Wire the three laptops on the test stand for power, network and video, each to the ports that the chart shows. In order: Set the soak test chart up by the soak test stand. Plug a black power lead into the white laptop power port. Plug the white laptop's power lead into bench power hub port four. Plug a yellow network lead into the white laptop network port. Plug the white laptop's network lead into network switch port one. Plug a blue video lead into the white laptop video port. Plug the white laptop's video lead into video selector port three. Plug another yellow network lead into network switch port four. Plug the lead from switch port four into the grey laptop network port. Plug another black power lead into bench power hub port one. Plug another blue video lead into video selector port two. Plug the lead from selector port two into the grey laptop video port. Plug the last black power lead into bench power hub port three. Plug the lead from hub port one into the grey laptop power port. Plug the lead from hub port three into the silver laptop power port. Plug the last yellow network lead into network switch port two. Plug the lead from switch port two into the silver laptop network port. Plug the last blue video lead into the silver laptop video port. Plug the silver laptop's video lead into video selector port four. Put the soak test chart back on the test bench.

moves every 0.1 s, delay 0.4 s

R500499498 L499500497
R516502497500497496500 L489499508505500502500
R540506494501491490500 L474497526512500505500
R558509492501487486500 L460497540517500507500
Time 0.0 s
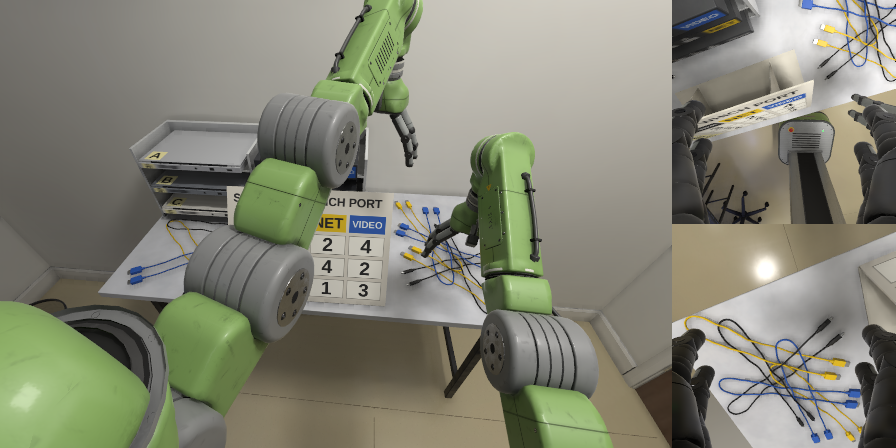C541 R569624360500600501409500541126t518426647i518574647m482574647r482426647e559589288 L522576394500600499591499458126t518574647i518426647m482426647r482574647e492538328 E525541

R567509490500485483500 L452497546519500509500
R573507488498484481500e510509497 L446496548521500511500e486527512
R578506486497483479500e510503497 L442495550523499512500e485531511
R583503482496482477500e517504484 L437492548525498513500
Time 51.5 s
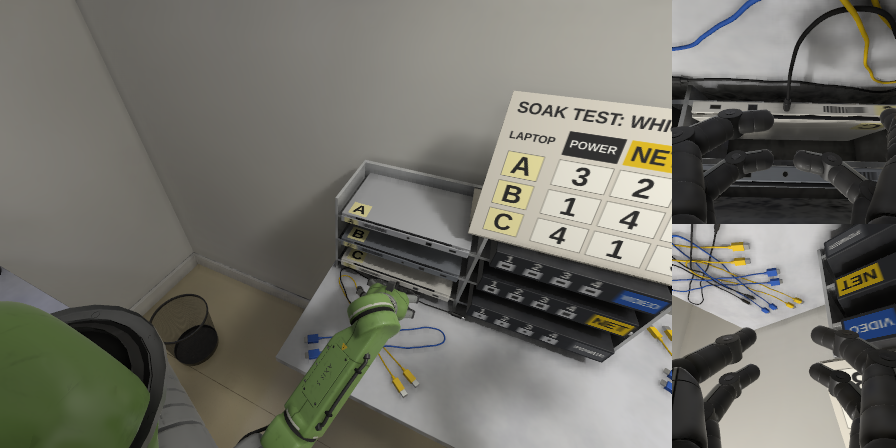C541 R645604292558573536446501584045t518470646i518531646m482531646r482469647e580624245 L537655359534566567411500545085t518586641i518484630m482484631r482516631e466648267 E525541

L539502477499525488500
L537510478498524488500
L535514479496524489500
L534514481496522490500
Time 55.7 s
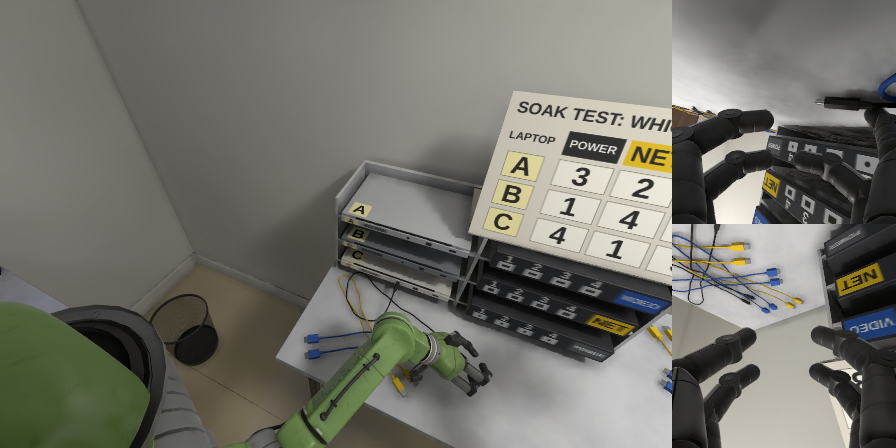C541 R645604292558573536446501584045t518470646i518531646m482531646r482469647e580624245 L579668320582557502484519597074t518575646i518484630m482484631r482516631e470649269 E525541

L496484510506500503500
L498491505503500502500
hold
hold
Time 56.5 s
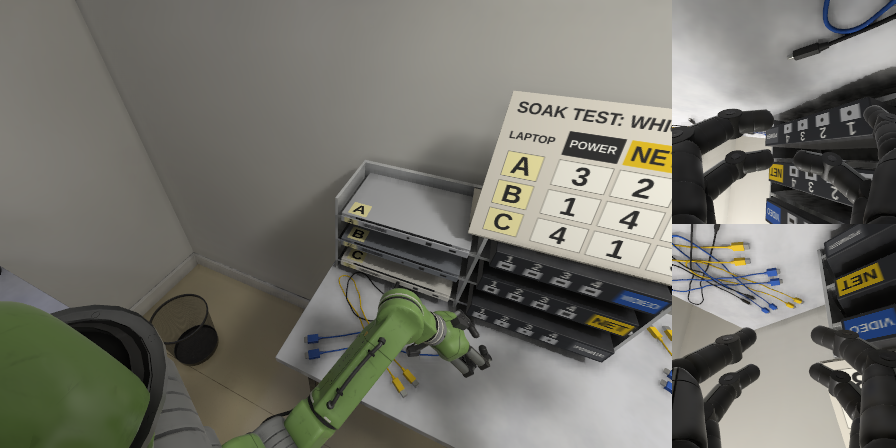C541 R645604292558573536446501584045t518470646i518531646m482531646r482469647e580624245 L576656325576564510488500599074t518575646i518484630m482484631r482516631e474646272 E525541

L491498504500499502500t500489500m500498500
L492498504500499502500t500492500
L495499503500499501500t500495500
hold
hold
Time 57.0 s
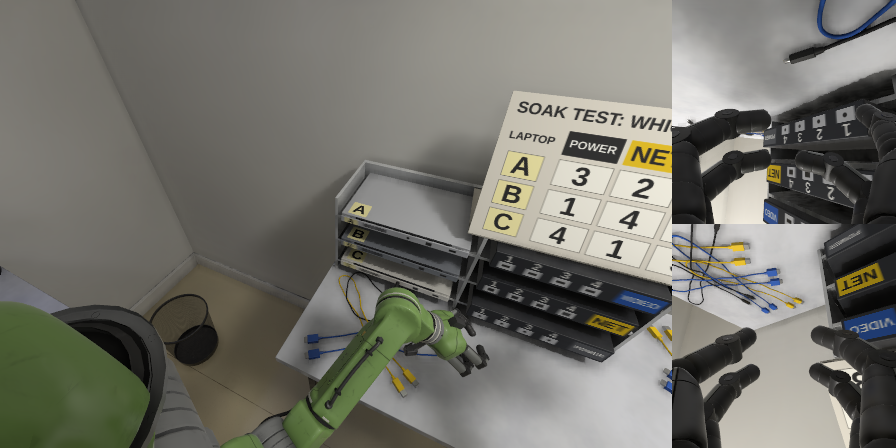C541 R645604292558573536446501584045t518470646i518531646m482531646r482469647e580624245 L574656326575565510487500599067t519565647i518482630m482482631r482518631e473646272 E525541

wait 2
L499499499
R498499499
Lt500504502i500507497m500507497r500493497
R498498500 Lt500510500i500500501m500500499r500501500
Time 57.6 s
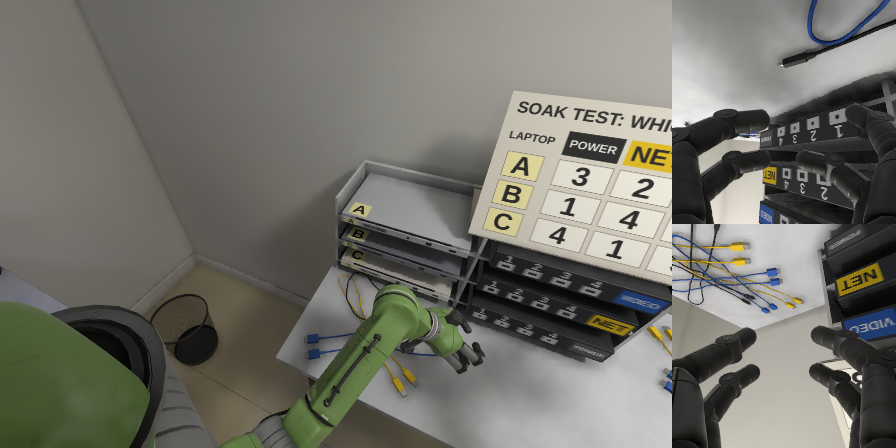C541 R645604292558573536446501584045t518470646i518531646m482531646r482469647e580624245 L573656327574566511486500599061t519559647i518481630m482482631r482518631e473646272 E525541

Lt500503499i500499501m500498501r500502501
Lt500496498m500497501
Lt500494499
Li500499500
Lt500499500
hold
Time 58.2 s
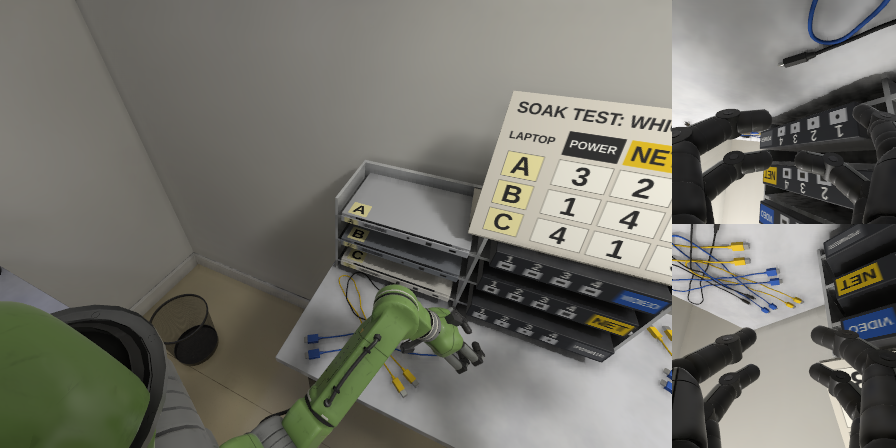C541 R645604293558573536446501584045t518470646i518531646m482531646r482469647e580624245 L573656327574566511486500599064t519563647i518482631m482482630r482518631e473646272 E525541

hold
B502501493
B505501479
B510502461
Lt500501503i500508496m500507497r500492496 B514503446
Lt500488505i500518490m500518490r500482489 B516503439
Lt500472503i500525483m500525483r500475482 B515503439
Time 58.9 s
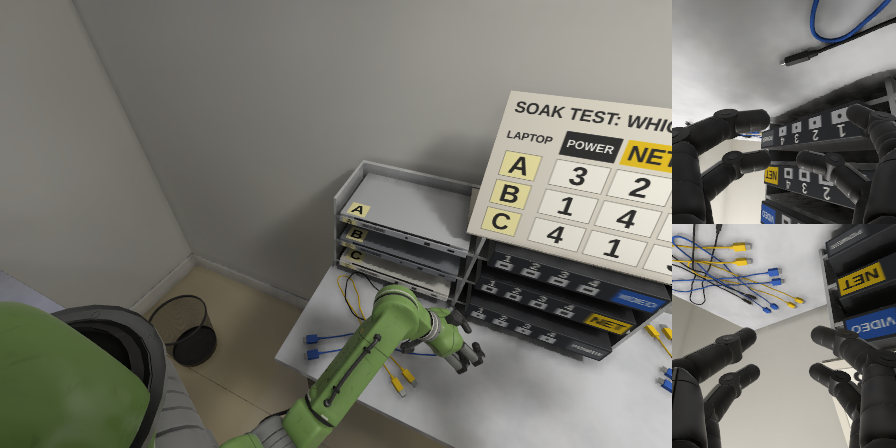C541 R645604293558573536446501584045t518470646i518531646m482531646r482469647e580624246 L573656327574566511486499599062t519560646i518482631m482482630r482518631e473646272 E525541

Lt500514497i500492504m500492504r500508504 B513502447
Lt500520495 B510502461
Lt500514496 B505501480
R498499498 Lt500498498
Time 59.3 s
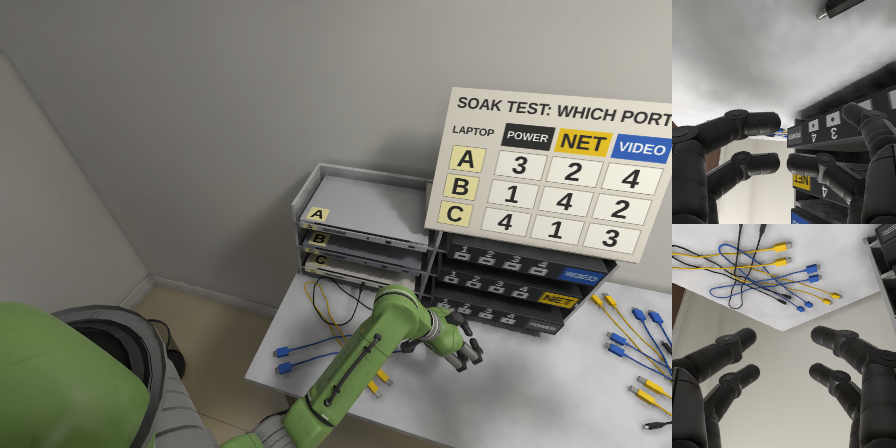C541 R645604293558573536446501584045t518470646i518531646m482531646r482469647e579624246 L573656327574566511486500599043t519553650i518494624m482493624r482507624e472646271 E525541

Lt500496500
Lt500496499
Lt500497500
hold
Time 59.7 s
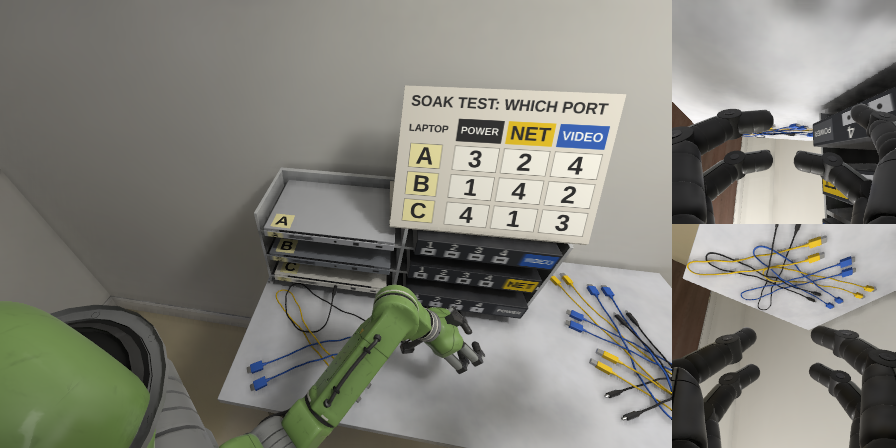C541 R644604292557573536446500584045t518470646i518531646m482531646r482469647e579624245 L573656327574566511486499599063t519562647i518483630m482483630r482517630e473646272 E525541

hold
hold
Lt500501500
Lt500502500
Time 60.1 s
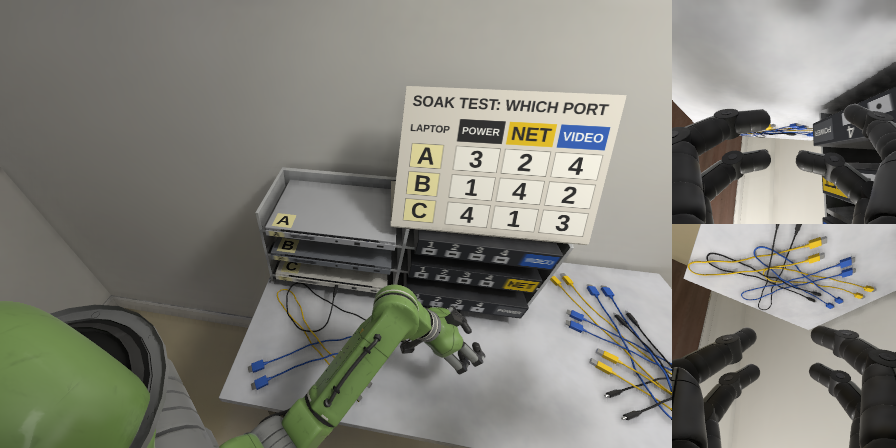C541 R645604292558573536446501584045t518470646i518531646m482531646r482469647e580624245 L573656327574566511486499599060t519558646i518482630m482482631r482518630e473646273 E525541

Lt500498503i500511494m500511494r500489494
Lt500482504i500521487m500521487r500479487
Lt500470502i500525483m500525483r500475483
Lt500475499i500516490m500516490r500484490
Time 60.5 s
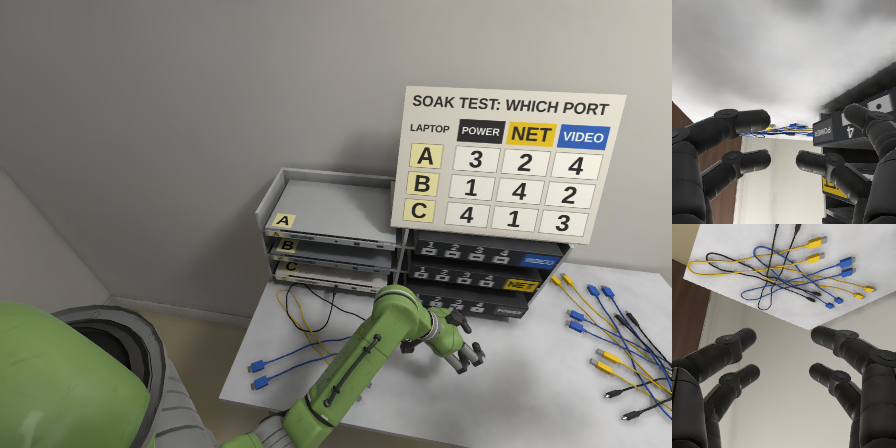C541 R645604292558573536446501584045t518470646i518531646m482531646r482469647e580624245 L573656327574566511486500599060t519558647i518482630m482482631r482518630e473646272 E525541

Lt500527496i500481511m500488507r500513507
Lt500531497i500476515
R499499499 Lt500519496r500512506
R502499497500499499500 L494500502500502501500
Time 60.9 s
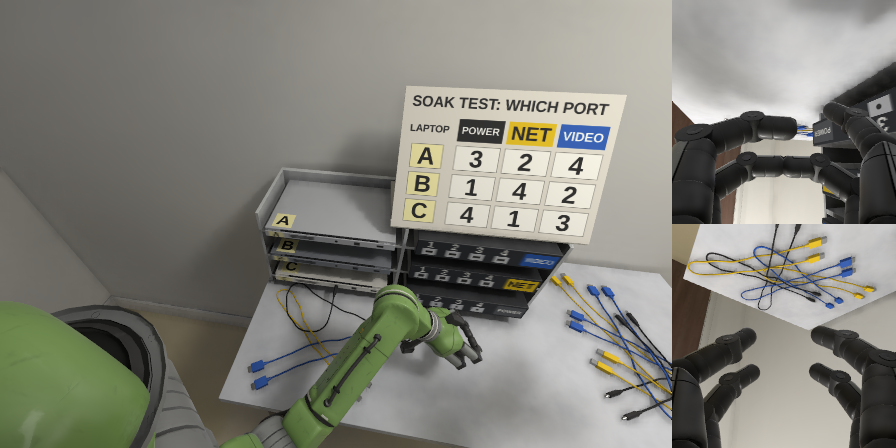C541 R645604292558573536446501584045t518470646i518531646m482531646r482469647e580624245 L573656327574566511486500599015t519535650i518504617m482494624r482506623e473646272 E525541

R507499494501497499500 L487501504500505503500t500496500
R514498490502495498500e508501490 L477504509500509505500t500497500
R521498485502493498500e510500486 L468507513499512508500t500498500e500497506
R525498481502492497500e514502483 L459508516500515510500t499500500e501496520
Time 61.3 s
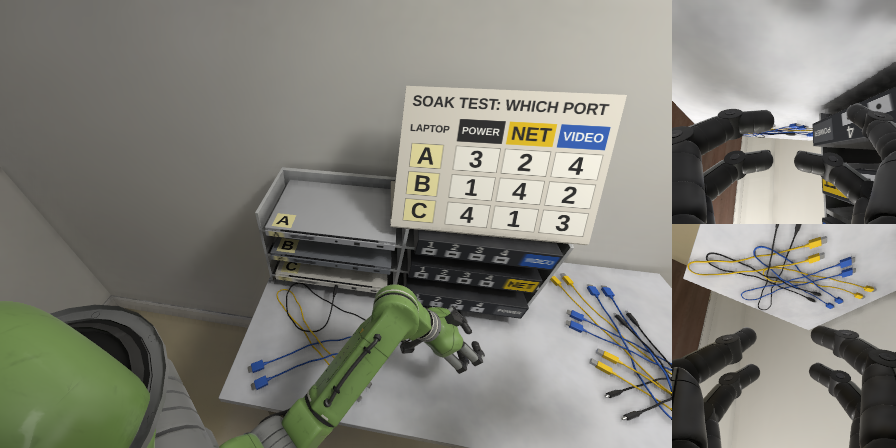C541 R645604292558573536446501584045t518470646i518531646m482531646r482469647e580624245 L573656327574566511486499599059t519560647i518485629m482484630r482517630e473646272 E525541

R527498478502491496500 L454509519500518511500t500501500e502495523
R526498480503491496500 L455508518501518511500t500501500e502493523
R524498483503492497500 L461507516502516510500t500503501i500501500m500501500r500499500e501492520
R517499487502494498500 L471506511501511508500t500497503i500512494m500512494r500488494e501493515
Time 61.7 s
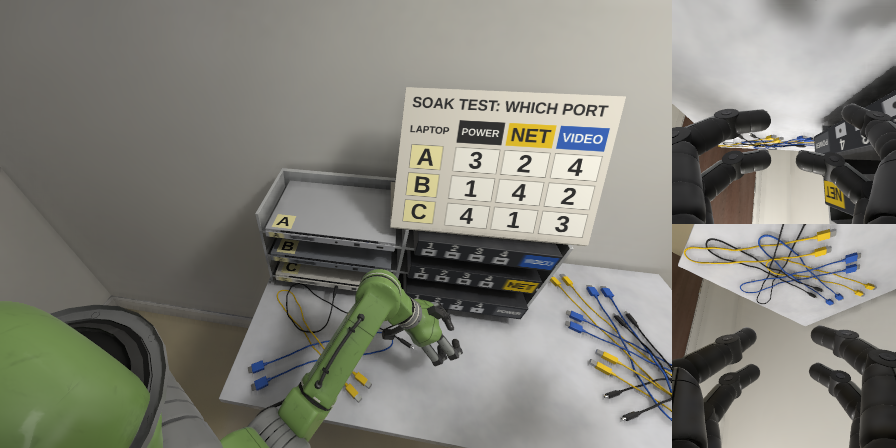C541 R652605288556571543439500579045t518470646i518531646m482531646r482469647e583625241 L562659331569572501500499600058t519556646i518482630m482482630r482518631e473645275 E525541

R510498490501496498500 L480504507501507505500t500481504i500522487m500522487r500478487e500494509
R504498494 L489502503501504503500t500471501i500524483m500524483r500476483
L495501500t500475498i500515490m500515490r500485490
Lt500530497i500480512m500487507r500512507
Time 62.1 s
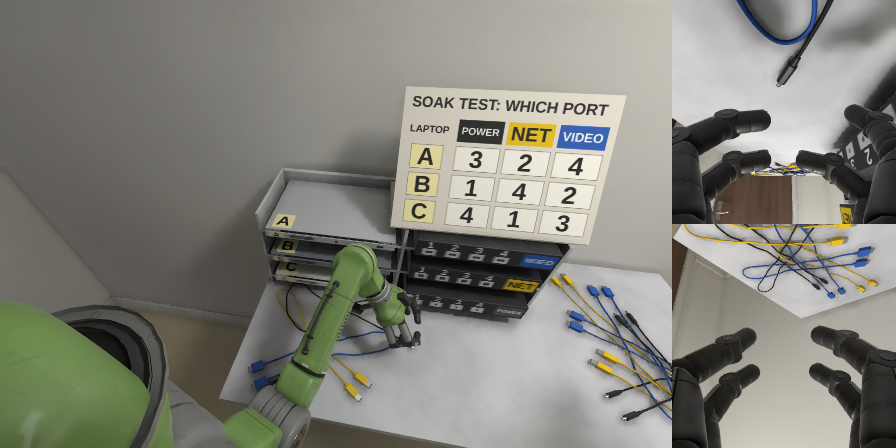C541 R664604280553567552430500571045t518470646i518531646m482531646r482469647e590626234 L544663338557581487524499597060t518559647i518483630m482483630r482517630e473643284 E525541

Lt500533498
Lt500519496r500512505
Lt500501497
Lt500497499
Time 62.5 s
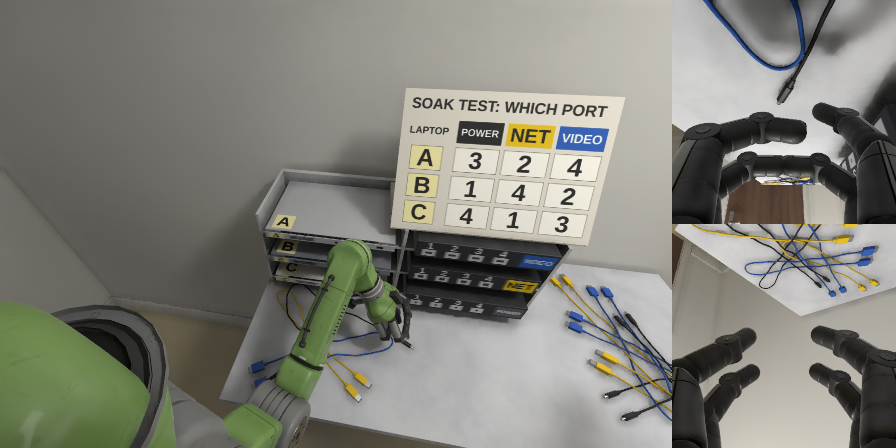C541 R666604279553566554428501569045t518470646i518531646m482531646r482469647e592626232 L540664339553583485529499596009t518531649i518506616m482494624r482506624e473642286 E525541

Lt500497500
hold
hold
hold
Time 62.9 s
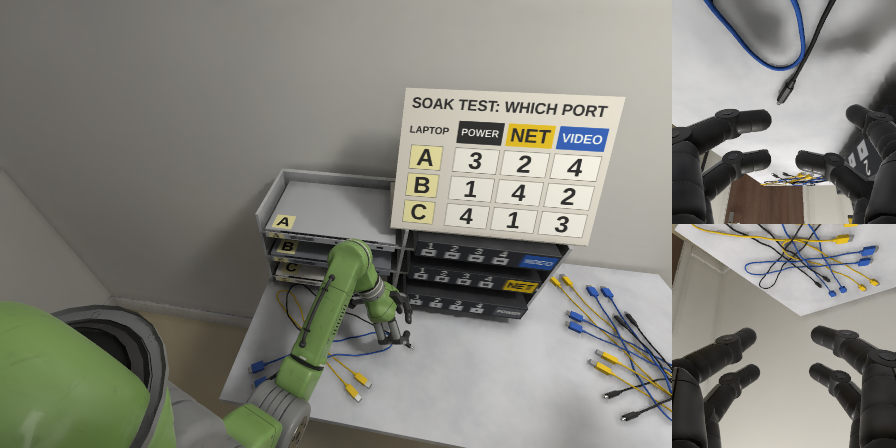C541 R666604279553566554428501569045t518470646i518531646m482531646r482469647e591626232 L540664339553584485529499596061t518559647i518482631m482482631r482518630e473642286 E525541

Lt500501500
hold
Lt500502501i500502499m500503499r500498499
Lt500495503i500513493m500514493r500487493
Lt500479503i500523485m500523485r500477486
Lt500471501i500524484m500523484r500476484
Lt500477499i500513492m500514492r500486492
Lt500488498i500503502
Lt500536497i500475515m500488506r500513506
